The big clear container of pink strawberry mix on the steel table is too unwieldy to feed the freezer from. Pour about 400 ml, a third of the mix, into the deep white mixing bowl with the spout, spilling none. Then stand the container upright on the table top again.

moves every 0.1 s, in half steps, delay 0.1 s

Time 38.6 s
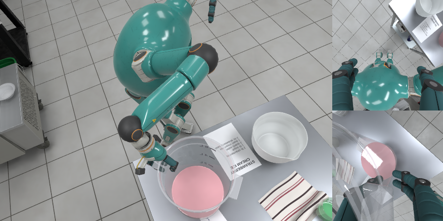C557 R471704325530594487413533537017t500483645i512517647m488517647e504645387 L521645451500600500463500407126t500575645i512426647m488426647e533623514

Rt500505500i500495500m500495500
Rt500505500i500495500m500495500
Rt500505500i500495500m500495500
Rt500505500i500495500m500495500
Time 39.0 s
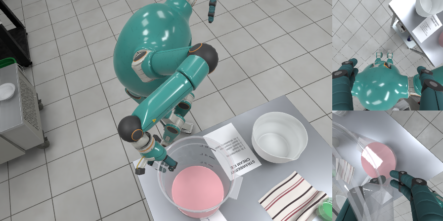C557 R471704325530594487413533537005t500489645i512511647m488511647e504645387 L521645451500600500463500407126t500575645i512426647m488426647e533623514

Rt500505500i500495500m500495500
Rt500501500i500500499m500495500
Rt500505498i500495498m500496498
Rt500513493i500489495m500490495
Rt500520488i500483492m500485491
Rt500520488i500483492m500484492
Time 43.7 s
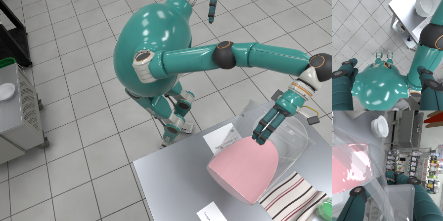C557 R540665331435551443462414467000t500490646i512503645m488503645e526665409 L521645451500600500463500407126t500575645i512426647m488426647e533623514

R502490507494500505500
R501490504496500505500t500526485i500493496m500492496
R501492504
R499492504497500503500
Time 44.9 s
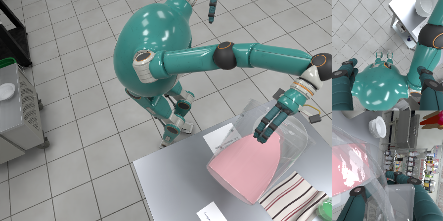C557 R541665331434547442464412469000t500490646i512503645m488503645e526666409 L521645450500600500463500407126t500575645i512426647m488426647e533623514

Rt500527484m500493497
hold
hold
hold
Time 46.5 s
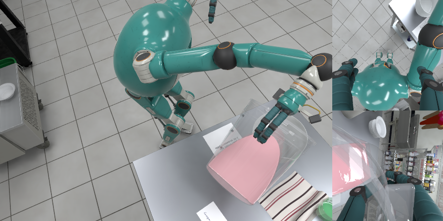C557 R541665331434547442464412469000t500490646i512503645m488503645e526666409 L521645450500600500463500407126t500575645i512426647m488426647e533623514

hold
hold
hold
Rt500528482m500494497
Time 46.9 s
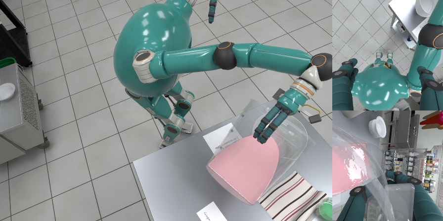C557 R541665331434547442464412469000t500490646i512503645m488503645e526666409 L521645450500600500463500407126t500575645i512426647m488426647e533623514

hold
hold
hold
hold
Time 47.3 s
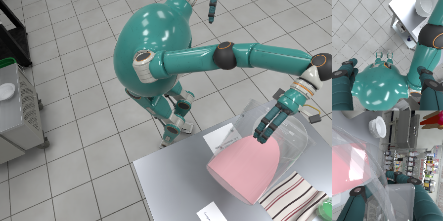C557 R541665331434547442464412469000t500490646i512503645m488503645e526666409 L521645450500600500463500407126t500575645i512426647m488426647e533623514

hold
hold
hold
hold
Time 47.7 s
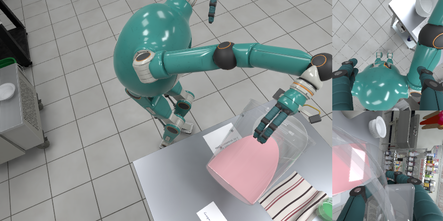C557 R541665331434547442464412469000t500490646i512503645m488503645e526666409 L521645450500600500463500407126t500575645i512426647m488426647e533623514

hold
hold
hold
R500492506497500503500t500528482i500496499
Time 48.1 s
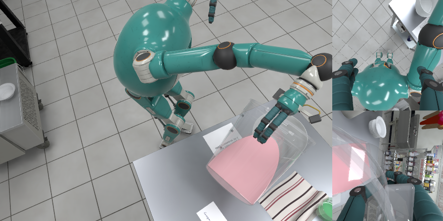C557 R540665331434547442464412469000t500490646i512503645m488503645e526666409 L521645450500600500463500407126t500575645i512426647m488426647e533623514

R502490507494500505500
R504490507494500505500
R504490507494500507500
R504488509493500508500
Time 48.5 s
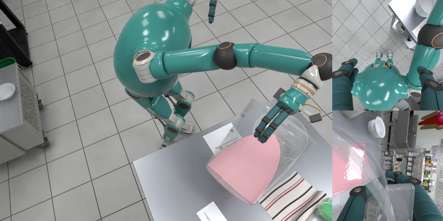C557 R541664331433546441466411470000t500490646i512504646m488503645e527666409 L521645450500600500463500407126t500575645i512426647m488426647e533623514

R505488510491500508500
R507488512491500508500i500496498m500495498
R505488510493500508500
R504488509493500508500
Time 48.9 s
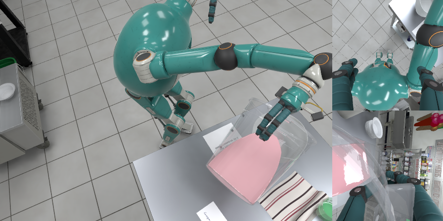C557 R543663333431540439470408474000t500490646i512504646m488503645e527668410 L521645450500600500463500407126t500575645i512426647m488426647e533623514

R504488509491500508500
R504488509491500508500
R502490507494500507500
R502492507494500507500
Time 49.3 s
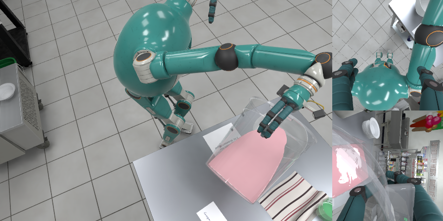C557 R543663334430535438473407477000t500490646i512504646m488504645e528670410 L521645450500600500463500407126t500575645i512426647m488426647e533623514

R502490507
R502488507494500505500
R500490506494500505500
R501492504
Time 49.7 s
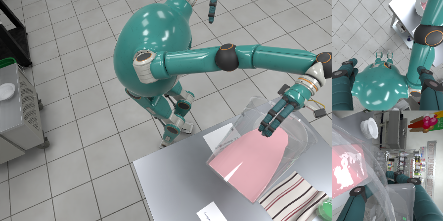C557 R544662335429533437475405479000t500490646i512504646m488504645e528670411 L521645450500600500463500407126t500575645i512426647m488426647e533623514

R501492504496500505500
hold
hold
R499490504
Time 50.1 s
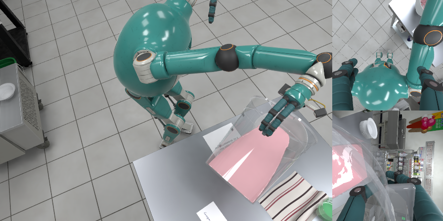C557 R545662335429531437477405479000t500490646i512504646m488504645e528671411 L521645450500600500463500407126t500575645i512426647m488426647e533623514

hold
hold
hold
hold
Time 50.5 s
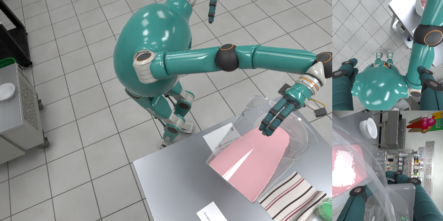C557 R545662335429531437477405479000t500490646i512504646m488504645e528671411 L521645450500600500463500407126t500575645i512426647m488426647e533623514

hold
hold
hold
hold
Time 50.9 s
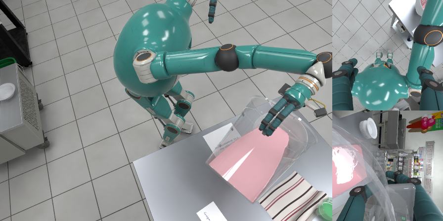C557 R545662335429531437477405479000t500490646i512504646m488504645e528671411 L521645450500600500463500407126t500575645i512426647m488426647e533623514

R498490506
hold
R498492506
hold
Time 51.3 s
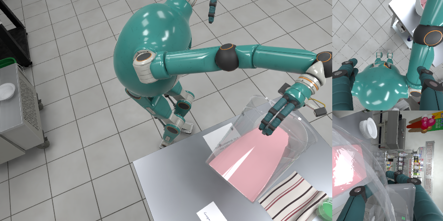C557 R544662335429531437477405479000t500490646i512504646m488504645e528671411 L521645451500600500463500407126t500575645i512426647m488426647e533623514

hold
hold
R499492504
R501492504494500505500
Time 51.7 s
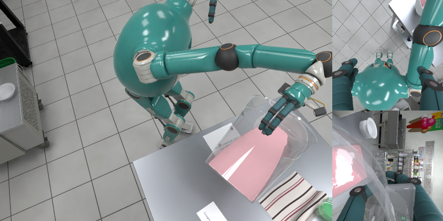C557 R544662335429531437477405479000t500490646i512504646m488504645e528671411 L521645450500600500463500407126t500575645i512426647m488426647e533623514

R503490505494500507500
R502490507
R500492506494500505500
hold
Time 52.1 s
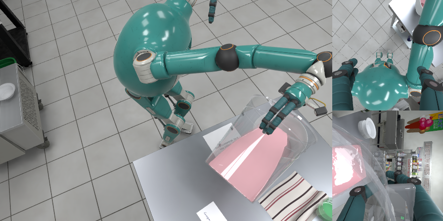C557 R545661336428529437478404480000t500490646i512504646m488504645e529671412 L521645450500600500463500407126t500575645i512426647m488426647e533623514

R501492504
hold
hold
hold
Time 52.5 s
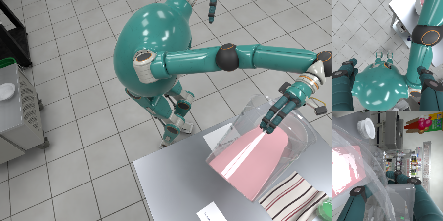C557 R545661336428528436479404481000t500491646i512504646m488504645e529672412 L521645451500600500463500407126t500575645i512426647m488426647e533623514

hold
hold
hold
hold
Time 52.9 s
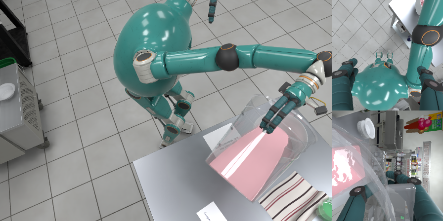C557 R545661336428528436479404481000t500491646i512504646m488504645e529671412 L521645451500600500463500407126t500575645i512426647m488426647e533623514

hold
hold
hold
hold
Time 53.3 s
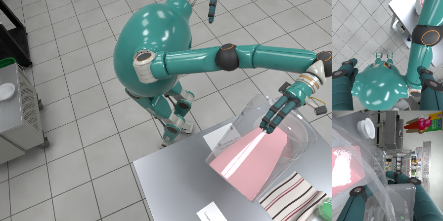C557 R545661336428528436479404481000t500491645i512504646m488504645e529671412 L521645451500600500463500407126t500575645i512426647m488426647e533623514

hold
hold
hold
hold
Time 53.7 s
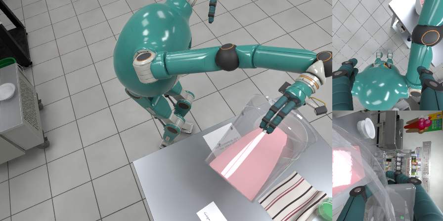C557 R545661336428528436479404481000t500491645i512504646m488504645e529671412 L521645451500600500463500407126t500575645i512426647m488426647e533623514

hold
hold
R499494502497500503500
hold
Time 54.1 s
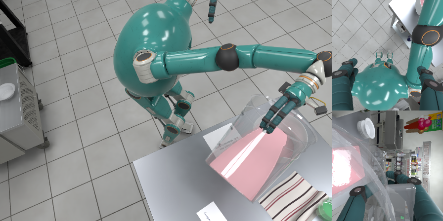C557 R545661336428528436479404481000t500491645i512504646m488504645e529672412 L521645451500600500463500407126t500575645i512426647m488426647e533623514

R501494504
R501494504497500503500
hold
hold
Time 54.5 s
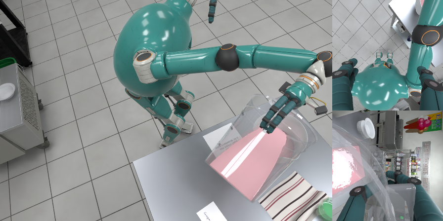C557 R545661336428528436479404482000t500491645i512504646m488504645e529672412 L521645451500600500463500407126t500575645i512426647m488426647e533623514

R499494502497500503500
hold
hold
R498494501498500501500
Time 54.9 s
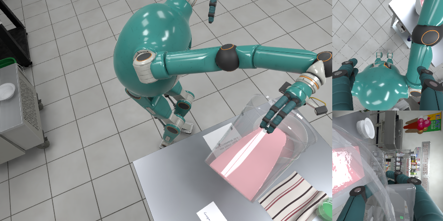C557 R545661336428527436480404482000t500491645i512504646m488504645e529672412 L521645451500600500463500407126t500575645i512426647m488426647e533623514

R496496501500500500500
R494498498503500497500
R493500496504500495500
R492500493504502493500
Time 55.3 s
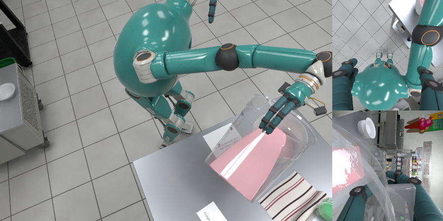C557 R544661336429530437478405480000t500491645i512504646m488504646e529671412 L521645451500600500463500407126t500575645i512426647m488426647e533623514

R490500493506502493500
R488500492507500492500
R490502493507500492500
R490498493506500493500
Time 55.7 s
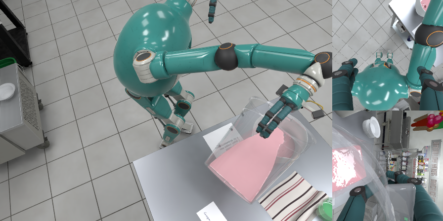C557 R542663333431540440470408474000t500491645i512504646m488504646e527668410 L521645451500600500463500407126t500575645i512426647m488426647e533623514

R492498493504500495500
R493498496503500497500
R496498499501500496500
hold
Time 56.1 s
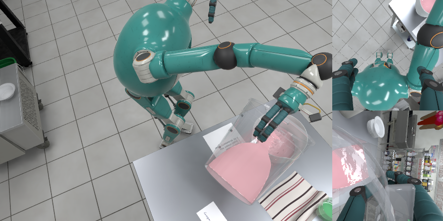C557 R540664331433546442465411469000t500491645i512504646m488504646e527666409 L521645451500600500463500407126t500575645i512426647m488426647e533623514

R499494504
R499494504499500502500
hold
hold
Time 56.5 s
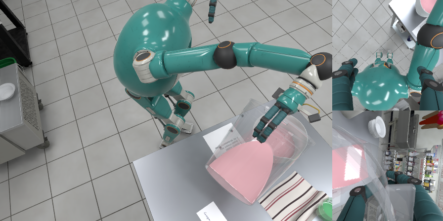C557 R540664331433547442464412469000t500491645i512504646m488504646e527666409 L521645451500600500463500407126t500575645i512426647m488426647e533623514

hold
hold
hold
hold
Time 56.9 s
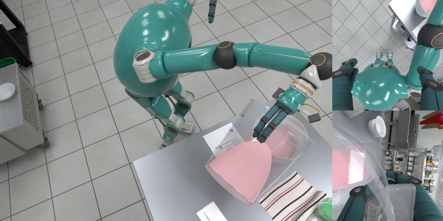C557 R540664331433547442464412469000t500491645i512505646m488504646e526666409 L521645451500600500463500407126t500575645i512426647m488426647e533623514

hold
hold
hold
hold
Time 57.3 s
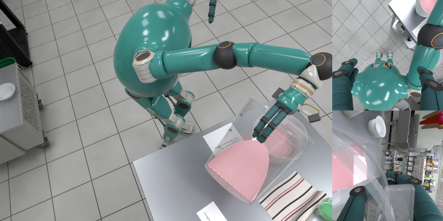C557 R540664331433547442464412469000t500491645i512505646m488505646e527666409 L521645451500600500463500407126t500575645i512426647m488426647e533623514

hold
hold
hold
hold
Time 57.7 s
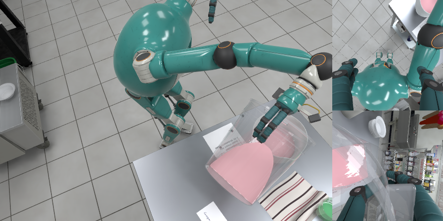C557 R540664331434547442464412469000t500491645i512505646m488505646e527666409 L521645451500600500463500407126t500575645i512426647m488426647e533623514

hold
hold
hold
R498494501500500500500
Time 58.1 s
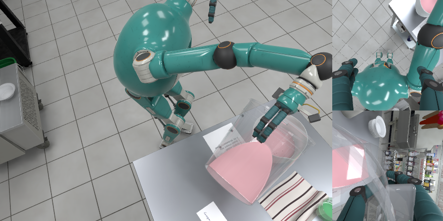C557 R540664331433547442464412469000t500491645i512505646m488505646e527666409 L521645451500600500463500407126t500575645i512426647m488426647e533623514

R494496498501500498500
R489498495504502495500
R483500493507502492500
R476500489510504488500
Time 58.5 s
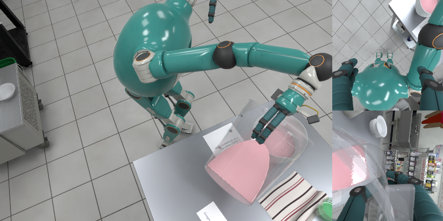C557 R539665330434550444462414467000t500492645i512505646m488505646e526665409 L521645451500600500463500407126t500575645i512426647m488426647e533623514

R470500487510506486500
R462500487513508483500
R457500490514512481500
R452498492514516479500
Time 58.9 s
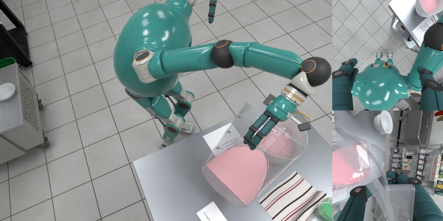C557 R531667327439564453449424461000t500492645i512505646m488505646e523660405 L521645451500600500463500407126t500575645i512426647m488426647e533623514

R450496492514518479500e471462477
R446494491512520479500t500526483i500492497e471466477
R444494492510522480500e474472476
R446494493509524482500
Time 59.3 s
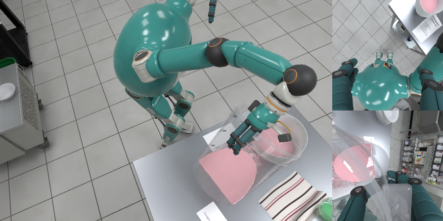C557 R522667325444576467434436461000t500494644i512506647m488506646e519654402 L521645451500600500463500407126t500575645i512426647m488426647e533623514

R450492492508526481500
R455496489507528483500
R460500488507528483500
R464504487505526483500i500491496m500490496
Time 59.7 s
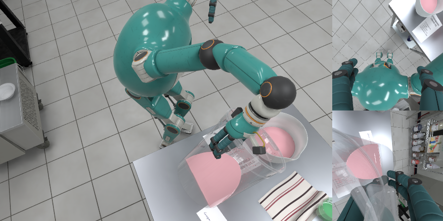C557 R509668322451586485418449474000t500494644i512507647m488507647e511649392 L521645451500600500463500407126t500575645i512426647m488426647e533623514

R470506487504526480500
R472508488502526478500
R474510490503524476500
R475514493502524478500
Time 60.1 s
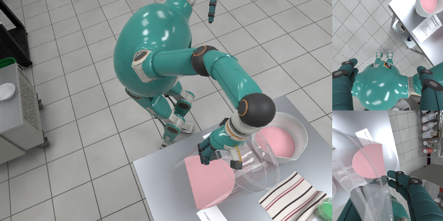C557 R503672319463593496408463491000t500494644i512507647m488507647e505647386 L521645451500600500463500407126t500575645i512426647m488426647e533623514

R476516495500524479500
R480518496498522477500i500488495m500489496
R482518499498520477500
R479518502498518479500
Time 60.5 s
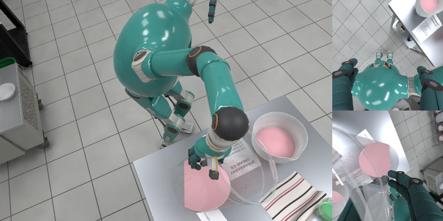C557 R498677317479598502403478507000t500494644i512508647m488508647e504645386 L521645451500600500463500407126t500575645i512426647m488426647e533623514

R478520504498516479500
R475520507496512478500
R472520511495510480500t500523484i500486494m500486494
R467520513495508480500
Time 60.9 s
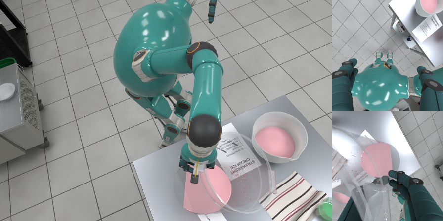C557 R493684318493600502402493518000t500495644i512510648m488509648e504643389 L521645450500600500463500407126t500575645i512426647m488426647e533623514

R463522512494506477500
R459522511494502477500
R457526512494500477500
R457532512494500477500e488490499
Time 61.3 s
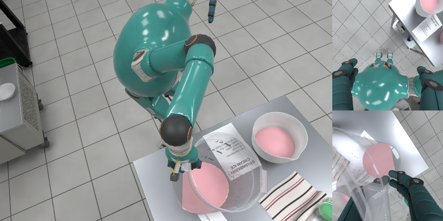C557 R486689320505600499403505522000t500496644i512510648m488510648e502640392 L521645451500600500463500407126t500575645i512426647m488426647e533623514

R457536510496500478500e491500489
R460534509495500480500e490504483
R464528508497500482500t500521486i500485494m500485494e493506481
R471524506496500484500
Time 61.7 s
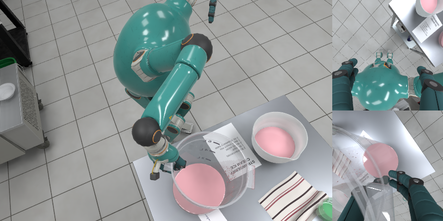C557 R475697322522597495405523522000t500496643i512510648m488510648e500639389 L521645451500600500463500407126t500575645i512426647m488426647e533623514

R477522506498500487500
R482518505498500491500e491502489
R486514504498500493500e498510487
R491508504498500493500i500484493e501512488
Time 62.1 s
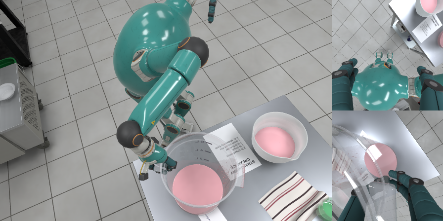C557 R470702323530595493407530521000t500496643i512510648m488510647e497639386 L521645451500600500463500407126t500575645i512426647m488426647e533623514

R493504502e503510490
Re502506494
R498500501
hold
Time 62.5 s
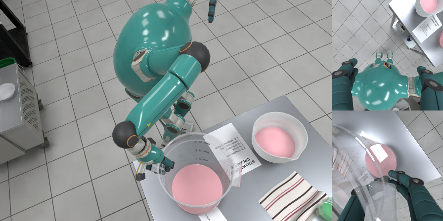C557 R469703324532594493408533521000t500496643i512510648m488509647e498641385 L521645451500600500463500407126t500575645i512426647m488426647e533623514

hold
R498494499t500520487m500485493
hold
hold
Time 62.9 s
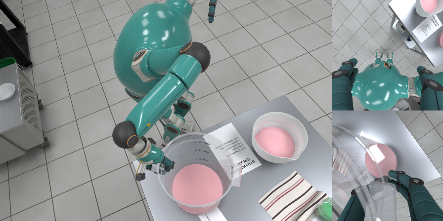C557 R469702324532595493408533521000t500496643i512510648m488509647e498641385 L521645451500600500463500407126t500575645i512426647m488426647e533623514

hold
R498494501
hold
hold
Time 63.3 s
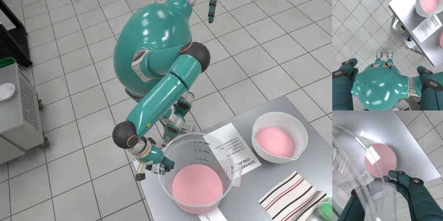C557 R469702324532595493408533521000t500496644i512510648m488509647e498641385 L521645451500600500463500407126t500575645i512426647m488426647e533623514

hold
R500500500500500500500t500514492i500488495m500489495
Rt500504498i500496499m500497499
Rt500499500i500501500m500501500
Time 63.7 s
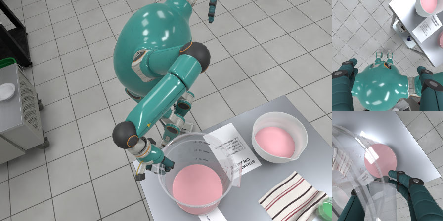C557 R469703324532595493408532521000t500495644i512510648m488509647e498641385 L521645451500600500463500407126t500575645i512426647m488426647e533623514

Rt500498500i500502500m500502500
Rt500497500i500504500m500504500
Rt500496500i500505500m500504500
Rt500486500i500512499m500512499
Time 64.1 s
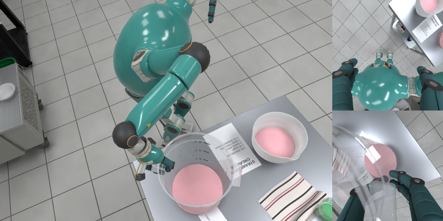C557 R469702324532595493408533521002t500493644i512512648m488512647e498641385 L521645451500600500463500407126t500575645i512426647m488426647e533623514

Rt500478501i500518499m500518499
Rt500472501i500523499m500524499
Rt500471501i500525500m500525500
Rt500471500i500527499m500528500
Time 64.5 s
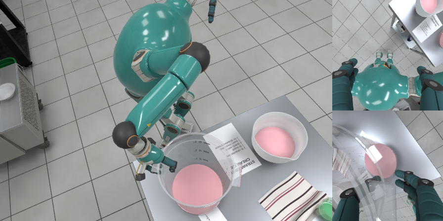C557 R469702324532595493408533521039t500472645i512528647m488528647e498641385 L521645451500600500463500407126t500575645i512426647m488426647e533623514

hold
Ri500512499
hold
hold
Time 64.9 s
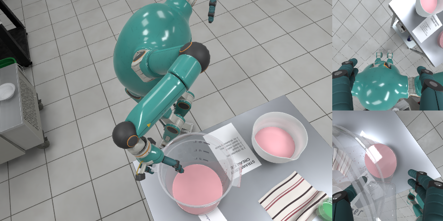C557 R469702324532595493408533521093t500444645i512554646m488555647e498641385 L521645451500600500463500407126t500575645i512426647m488426647e533623514

hold
hold
hold
hold
